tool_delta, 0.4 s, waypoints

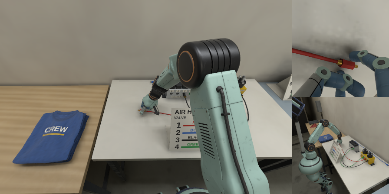R -8 657 480, -33 94 5, -93 -34 13, 39, tips 0 28 103, 23 13 147, -23 13 147. Base. Camera 670, 0 74 67, 100 0 0

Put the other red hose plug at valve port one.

R500500500500500500492t500500499i492496500m508495500 B500500500
